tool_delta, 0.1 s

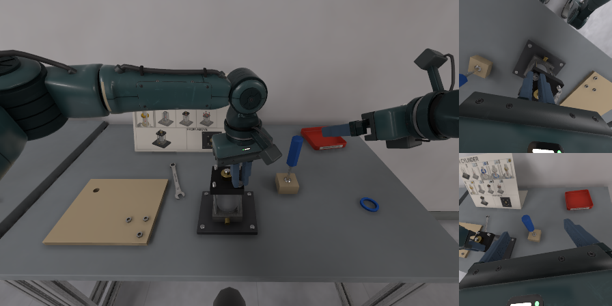R 257 216 368, -28 57 77, 94 0 34, 110. L 24 331 323, 0 100 0, -96 0 -28, 12. Base. Head 0 38. Camera 496, 0 62 79, 100 0 0

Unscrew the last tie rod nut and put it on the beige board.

R500500500 L501500489500500459488 B500500500 E501499
